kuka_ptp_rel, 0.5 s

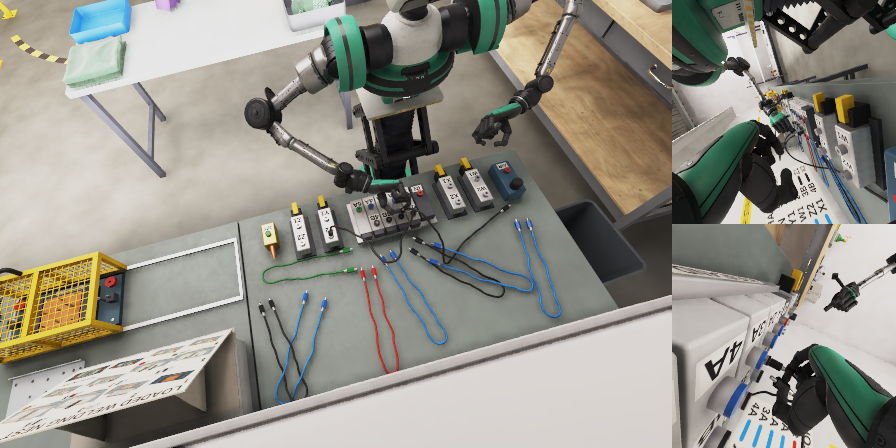R joints -5 66 -22 125 -56 15 26, 438 -138 101, 91 29 -31, -30 95 0, 3, tips 19 35 106, 19 59 108, 6 46 62, -10 43 56, -22 41 51. L joints 38 108 -66 142 5 26 -17, 332 171 167, 80 -43 -42, 47 88 0, 12, tips 17 -28 106, 17 -66 108, 6 -44 74, -10 -40 66, -21 -39 59. Torso joints 280. Base. Camera 877 -386 992, -46 3 -89, 25 96 -9

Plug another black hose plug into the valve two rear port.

R: PTP_REL {A1 1.82, A2 -0.86, A3 -1.57, A4 -1.16, A5 -0.67, A6 0.39, A7 0.32}
R: GRIP(0.0)
L: GRIP(11.8)
